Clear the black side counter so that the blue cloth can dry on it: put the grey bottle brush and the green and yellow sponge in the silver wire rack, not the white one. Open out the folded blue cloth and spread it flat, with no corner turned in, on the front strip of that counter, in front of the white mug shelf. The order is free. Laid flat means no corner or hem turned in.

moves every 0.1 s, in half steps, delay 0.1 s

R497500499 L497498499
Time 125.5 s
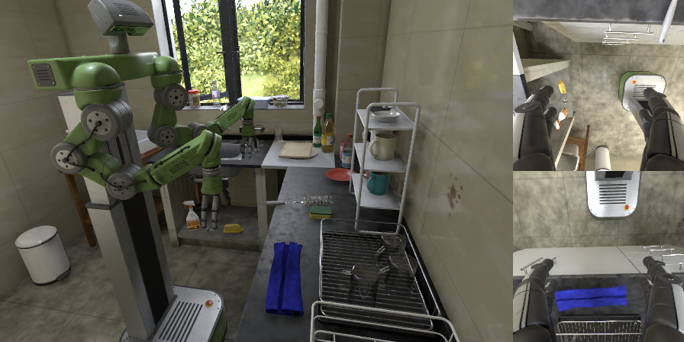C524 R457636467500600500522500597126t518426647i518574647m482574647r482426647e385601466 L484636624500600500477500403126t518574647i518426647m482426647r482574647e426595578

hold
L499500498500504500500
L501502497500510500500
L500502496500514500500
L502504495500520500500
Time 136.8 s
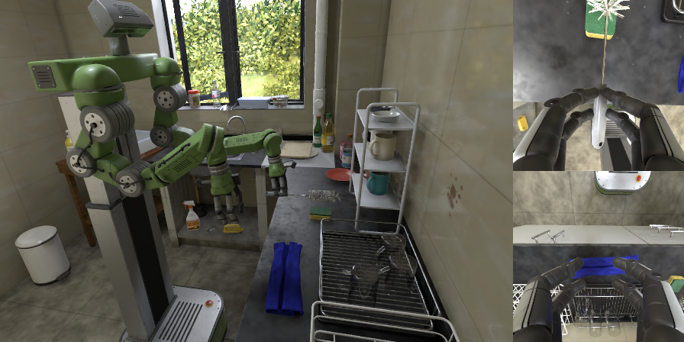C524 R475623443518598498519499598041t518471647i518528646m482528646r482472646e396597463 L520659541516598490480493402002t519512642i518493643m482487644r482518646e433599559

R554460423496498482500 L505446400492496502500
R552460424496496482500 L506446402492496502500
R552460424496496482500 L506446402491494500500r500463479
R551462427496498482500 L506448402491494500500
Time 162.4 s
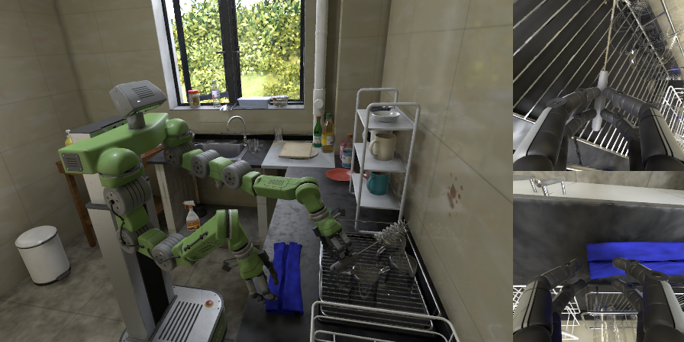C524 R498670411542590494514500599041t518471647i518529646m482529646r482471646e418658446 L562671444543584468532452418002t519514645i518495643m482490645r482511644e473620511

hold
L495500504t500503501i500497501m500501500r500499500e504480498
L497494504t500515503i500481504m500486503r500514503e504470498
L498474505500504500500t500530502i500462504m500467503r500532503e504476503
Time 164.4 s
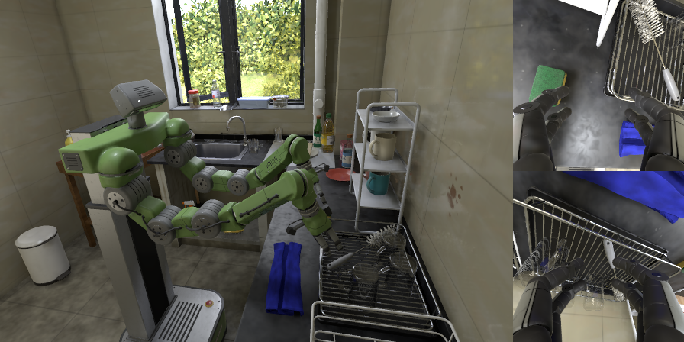C524 R549649434542590511475500597041t518471647i518529646m482529646r482471646e454627445 L554654508535592482492484402086t519551647i518449647m482449647r482551647e474641538

R572526539500484496500 L502526606520518499500
R566524537500486496500 L504530596518514500500
R549516528500490496500 L508540572513510500500
R531512518500494496500e521464508 L511546550511508499500
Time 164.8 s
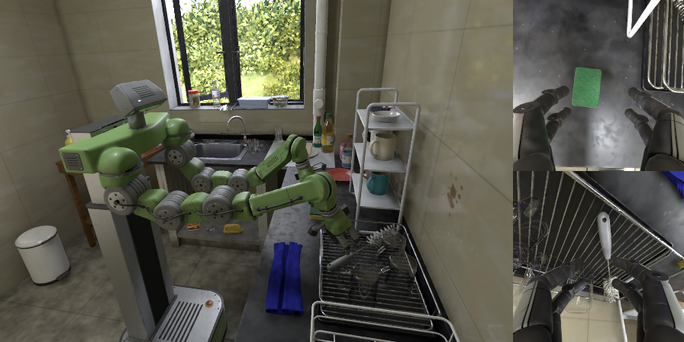C524 R564654442541590516465499594041t518471647i518529646m482529646r482471646e463616448 L556661529534594490480497402086t519551647i518449647m482449647r482551647e472645548

R513508509e512490503 L510542526e502516508
R501502502499500498500e505498502 L510534506e502514504
Re504502498 L504520500e503508501
Le502504499
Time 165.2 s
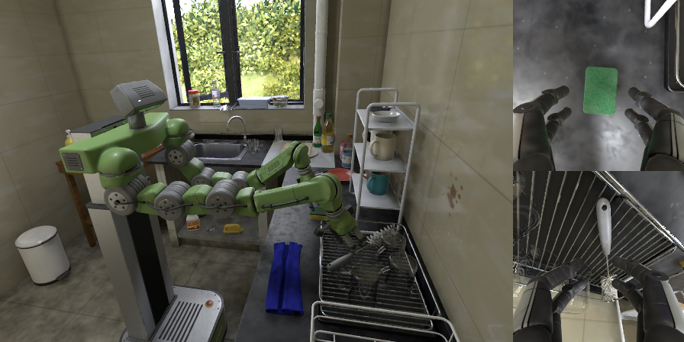C524 R568655443542589517463500593041t518471647i518529646m482529646r482471646e466611449 L559670534533594492477500403086t519551647i518449647m482449647r482551647e472649551

hold
hold
hold
hold
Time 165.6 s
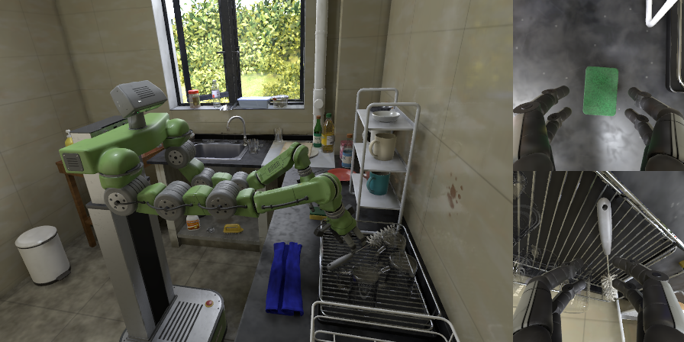C524 R568655443542589517463500593041t518471647i518529646m482529646r482471646e466612449 L559670534534594493478500403086t519551647i518449647m482449647r482551647e472650551

hold
R491500500
hold
R491500500
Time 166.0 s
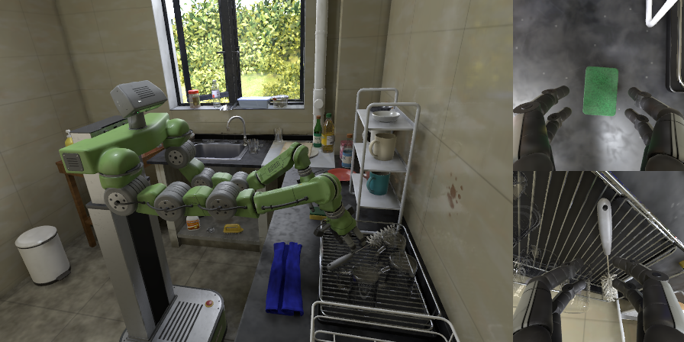C524 R567655443542589517463500593041t518471647i518529646m482529646r482471646e466613448 L559670534534594493478500403086t519551647i518449647m482449647r482551647e472650551

hold
hold
L504512498500502500500t500495500i500505500m500504500r500496500
L508526494500504500500m500505500r500495500
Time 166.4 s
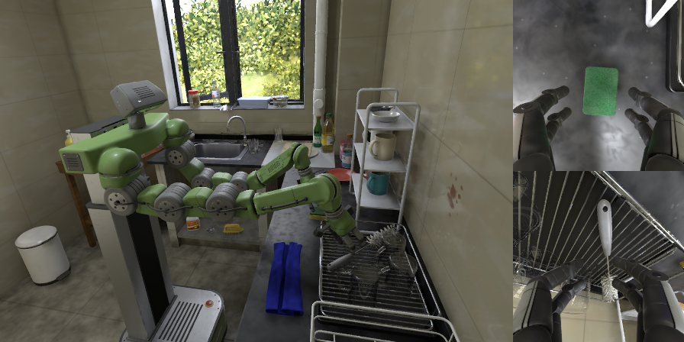C524 R567655443542589517463500593041t518471647i518529646m482529646r482471646e466614448 L559670534534594492477500403085t519551647i518449647m482449647r482551647e472650551

L512534492500504500500t500495500i500505500r500495500
L512536492500504500500i500504500m500504500r500496500
L510534493500504500500
L508526494500504500500t500499500
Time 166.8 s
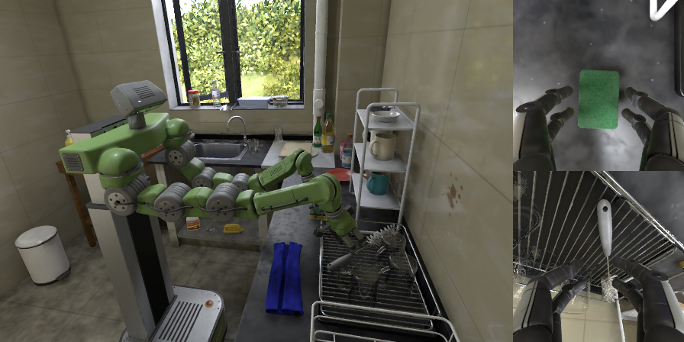C524 R567655443542589517463500593041t518471647i518529646m482529646r482471646e466614448 L562678532533594492474500403074t519545647i518455646m482455647r482545647e472652550

L503512496t500497500i500509500m500509500r500491500
Lt500499500i500501500m500501500r500499500
Li500498500m500499500r500501500
hold
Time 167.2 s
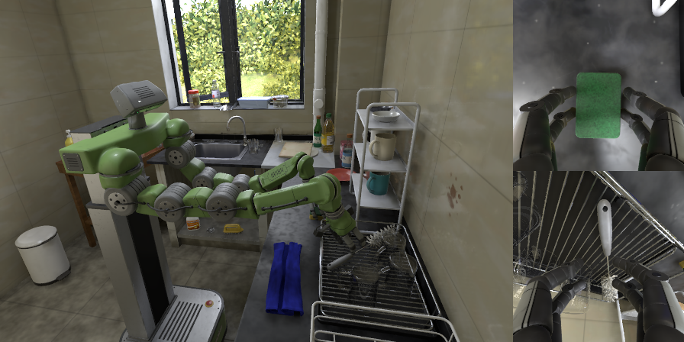C524 R567655443542589517463500593041t518471647i518529646m482529646r482471646e466614448 L563681532532594491473500404068t519544647i518459647m482459647r482541647e473653550

Lm500498500r500502500
R484492494500502500500 Lt500494500i500507500m500506500r500494500
R466484485500506500500 Lt500489500i500512500m500512500r500488500
R444474471500512500500 Lt500488500i500512500m500512500r500488500
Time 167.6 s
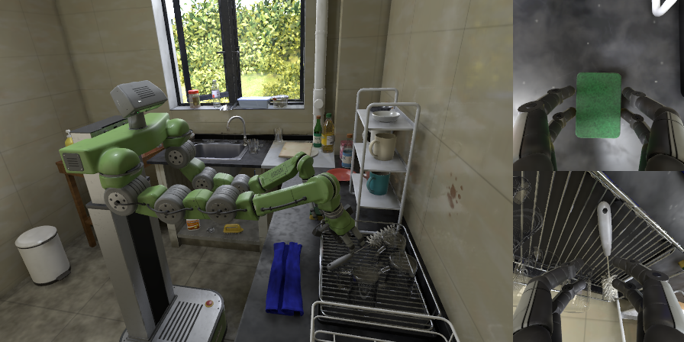C524 R565654442542589516464500593041t518471647i518529646m482529646r482471646e466616448 L563681532532594491473500404065t519541647i518460647m482460647r482540647e473653550

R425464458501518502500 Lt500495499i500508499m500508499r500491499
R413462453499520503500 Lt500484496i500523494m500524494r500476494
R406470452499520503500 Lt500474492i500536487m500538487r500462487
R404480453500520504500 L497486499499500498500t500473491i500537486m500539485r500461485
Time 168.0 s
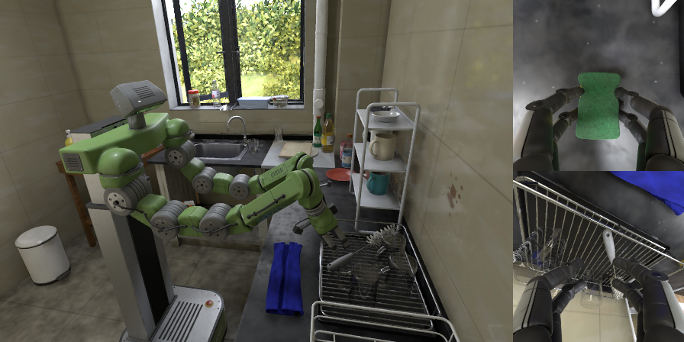C524 R550647433544589510476501597041t518471647i518529646m482529646r482471646e460631445 L563681532533594491473500404038t519528645i518474645m482472645r482528645e473653550

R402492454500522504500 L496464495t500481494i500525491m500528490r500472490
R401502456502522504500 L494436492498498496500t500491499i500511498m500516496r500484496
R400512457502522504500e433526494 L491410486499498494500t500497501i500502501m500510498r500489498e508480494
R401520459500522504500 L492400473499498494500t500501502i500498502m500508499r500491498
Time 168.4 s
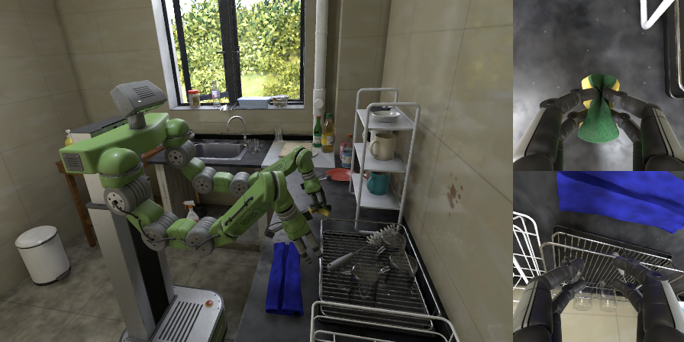C524 R529646423545589504492500600041t518471647i518529646m482529646r482471646e449641442 L562671530535593490474500403007t519513643i518491642m482482644r482520645e473650550

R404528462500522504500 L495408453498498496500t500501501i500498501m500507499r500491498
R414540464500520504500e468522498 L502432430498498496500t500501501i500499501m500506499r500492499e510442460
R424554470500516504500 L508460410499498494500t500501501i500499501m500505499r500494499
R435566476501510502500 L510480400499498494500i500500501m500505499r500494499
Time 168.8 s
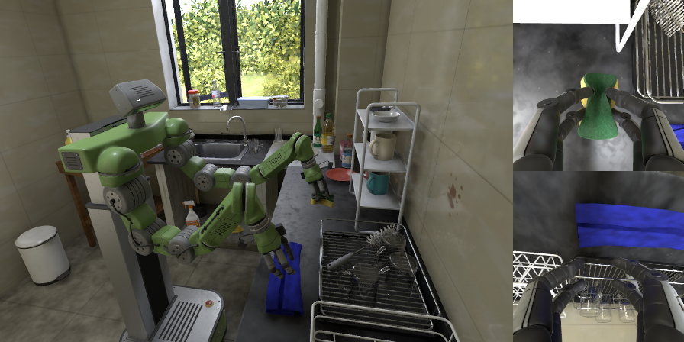C524 R509653415543590497508500600041t518471647i518529646m482529646r482471646e434648442 L562654518538592490475500403020t519519646i518483645m482478647r482523647e476640544

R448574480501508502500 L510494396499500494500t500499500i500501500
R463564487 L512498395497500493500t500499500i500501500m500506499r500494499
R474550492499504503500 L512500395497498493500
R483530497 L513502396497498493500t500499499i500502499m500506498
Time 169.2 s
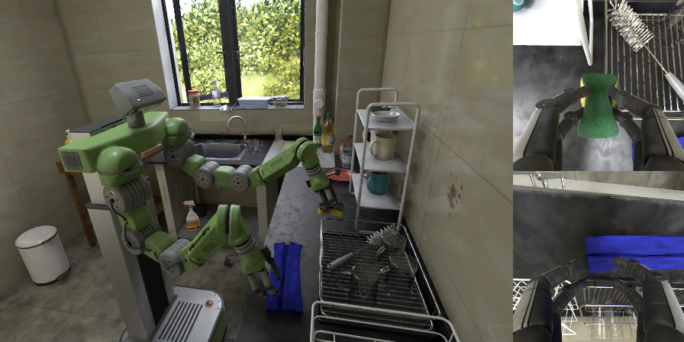C524 R500668411542590495513500599041t518471647i518529646m482529646r482471646e424662443 L565652495542590490476500403026t519521647i518479647m482475648r482526648e477633532

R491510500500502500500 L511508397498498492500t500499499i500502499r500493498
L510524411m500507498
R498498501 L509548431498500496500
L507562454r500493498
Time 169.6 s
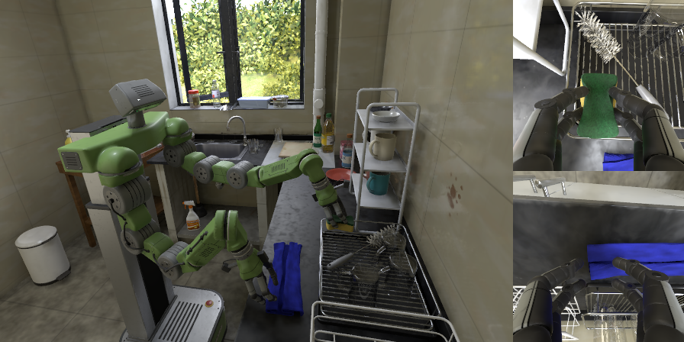C524 R498670411542590494514500599041t518471647i518529646m482529646r482471646e422665443 L568656474545589491478501403029t519522647i518477647m482473648r482527648e477624520

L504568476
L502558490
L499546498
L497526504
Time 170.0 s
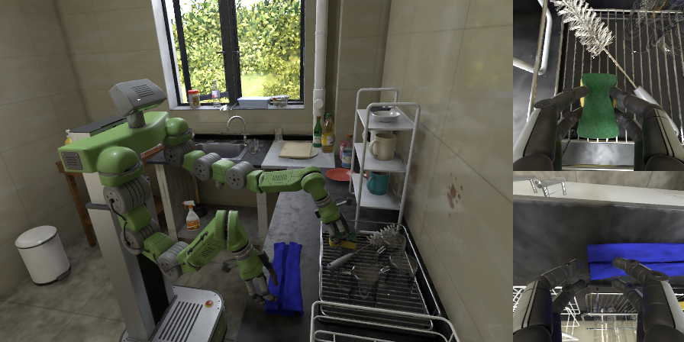C524 R498670411542591494514500599041t518471647i518529646m482529646r482471646e422665443 L569669469546588490478501403029t519522647i518477647m482473648r482527648e476623517

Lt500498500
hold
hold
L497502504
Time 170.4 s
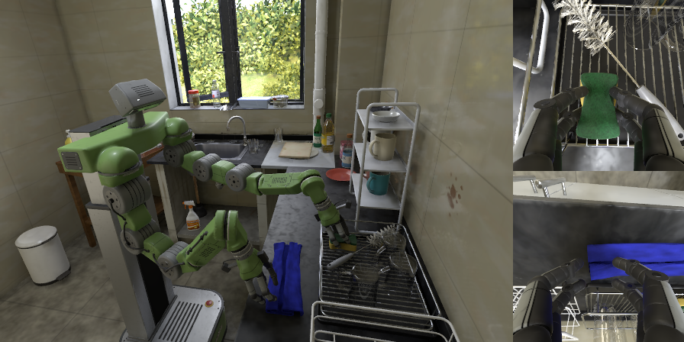C524 R498670411542591494514500599041t518471647i518529646m482529646r482471646e422665443 L569671469546588490477500403030t519523647i518477647m482473648r482527648e476625517

L497502504
R502498504
R504498503
R504498503
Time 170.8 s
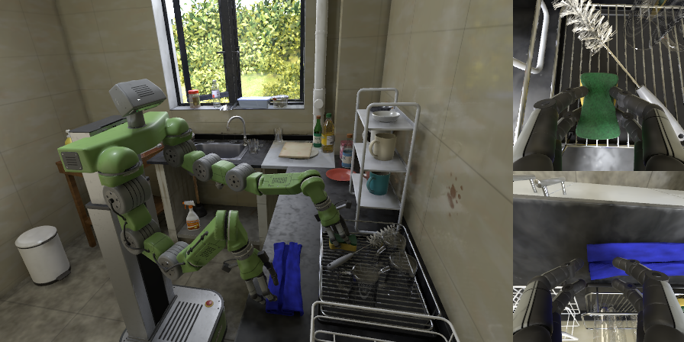C524 R498670411542591494514500599041t518471647i518529646m482529646r482471646e422665443 L569671469546588490477500403030t519523647i518477647m482473648r482527648e476625517

hold
hold
hold
Lt500500499i500501500m500504499r500495499
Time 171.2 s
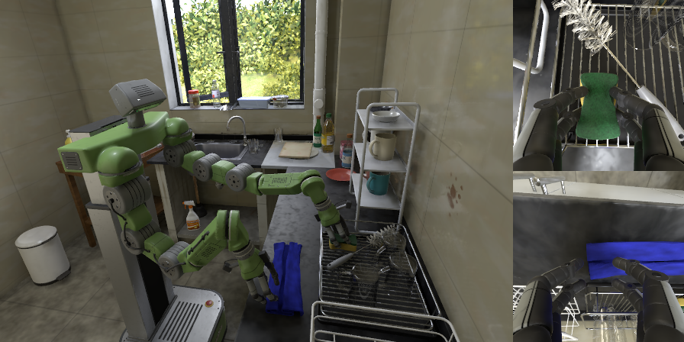C524 R499670411542591494514500599041t518471647i518529646m482529646r482471646e423665443 L569671469546588490477500403030t519523647i518477647m482473648r482527648e476625517

Lt500508500i500492500m500495499r500504499
Lt500517500i500483500m500487499r500512499
Lt500516500i500483500m500487499r500513499
Lt500513499i500486499m500490499r500510499
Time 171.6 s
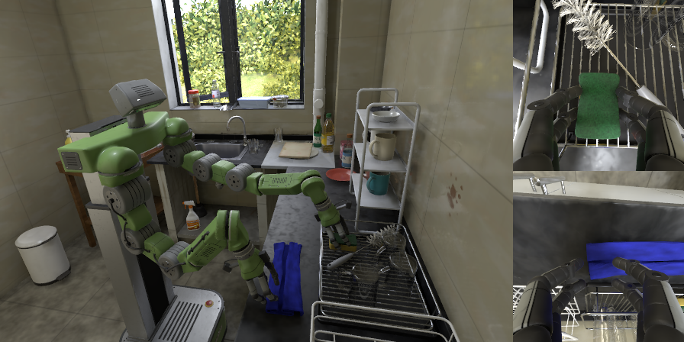C524 R499670411542591494514500599041t518471647i518529646m482529646r482471646e423665443 L569672469546588490477500403055t519536647i518465647m482463647r482537647e476625517

Lt500506499i500492499
Lt500501499i500498499m500498499r500502499
Lt500499500i500501500
Lm500501500r500499500
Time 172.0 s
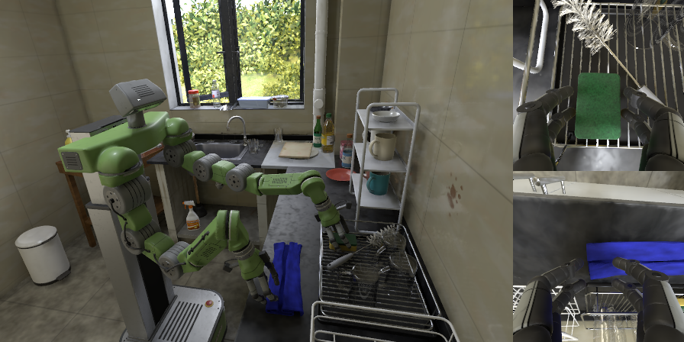C524 R499670411542591494514500599041t518471647i518529646m482529646r482471646e423665443 L569672469546588490477500403072t519544646i518456646m482456646r482544646e476625517

hold
hold
hold
hold
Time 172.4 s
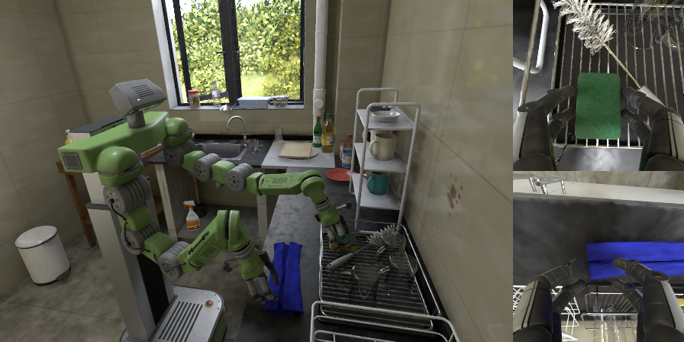C524 R499670411542591494514500599041t518471647i518529646m482529646r482471646e423665443 L569672469546588490477500403070t519543646i518457647m482457646r482543646e476625517

hold
L491484504
L486460507500498500500
L470436508
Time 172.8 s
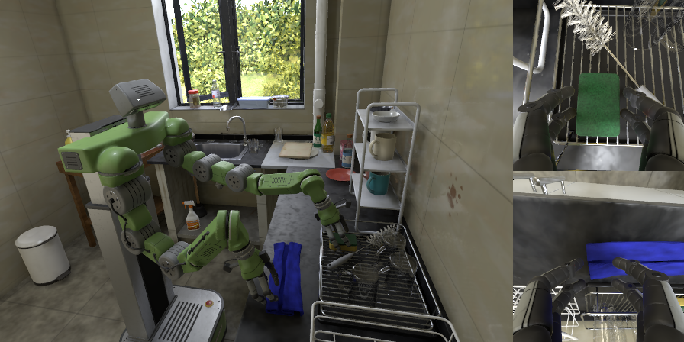C524 R499670411542591494514500599041t518471647i518529646m482529646r482471646e423665443 L568670469546588490477500403070t519543646i518457647m482457646r482543646e476626517

L455418508499496503500
L431430509500494504500
L410456506
L395486504502496504500
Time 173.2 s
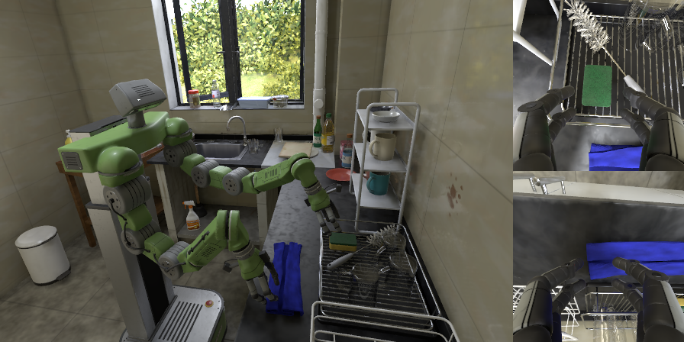C524 R499670411542591494514500599041t518471647i518529646m482529646r482471646e423665443 L557655470545589491480499402070t519543646i518457647m482457646r482543646e472630517

L389498504503494505500
L388506503501494506500
L390512502501496506500
L396522505503496505500
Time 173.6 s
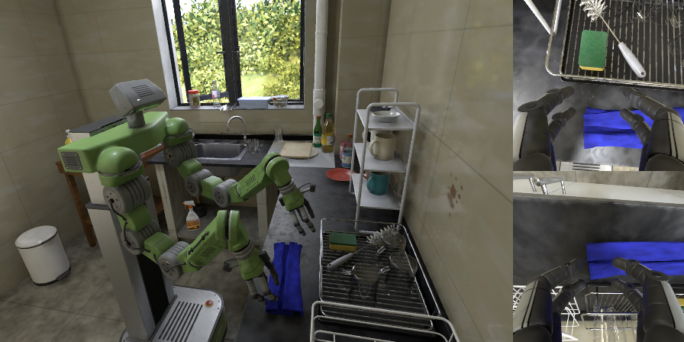C524 R499670411542591494514500599041t518471647i518529646m482529646r482471646e423665443 L534655471544589492484499401070t519543646i518457647m482457646r482543646e461642517

L403534506
L415546507502496504500
L427556510
L445554511
